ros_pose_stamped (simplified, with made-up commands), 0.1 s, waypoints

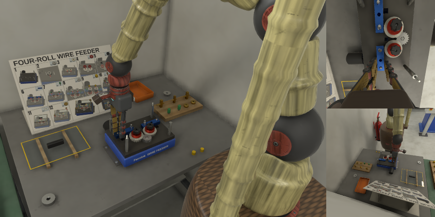R 523 189 87, 0 0 -100, -99 -13 0, 21. Base. Camera -198 441 726, 71 -42 -57, -46 -88 8
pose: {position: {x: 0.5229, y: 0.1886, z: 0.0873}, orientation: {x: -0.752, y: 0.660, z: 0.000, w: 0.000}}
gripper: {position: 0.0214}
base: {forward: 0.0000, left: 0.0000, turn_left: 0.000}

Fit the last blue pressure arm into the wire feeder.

pose: {position: {x: 0.5238, y: 0.1882, z: 0.0851}, orientation: {x: -0.749, y: 0.663, z: -0.001, w: -0.002}}
gripper: {position: 0.0286}
base: {forward: 0.0001, left: -0.0001, turn_left: 0.000}
